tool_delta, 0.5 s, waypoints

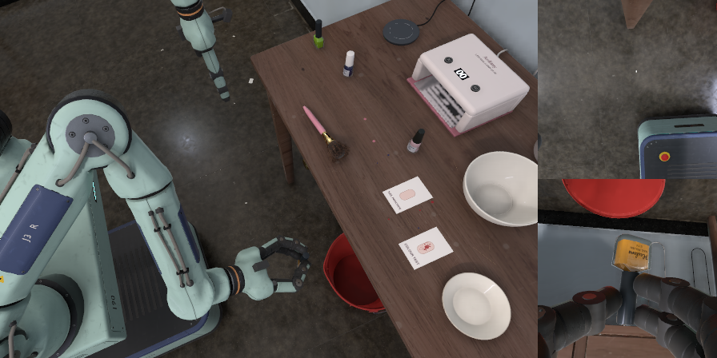R -23 814 175, 74 58 34, -41 0 91, 9, tips 0 -16 176, 15 14 178, -15 16 178. L -228 646 648, 0 100 0, 38 0 -92, 152, tips 0 92 177, 15 -91 178, -15 -91 178. Camera 1431, -11 89 44, 99 12 0

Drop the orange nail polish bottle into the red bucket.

R539500528500500500491t500511496i500495499m500490496 L500500548
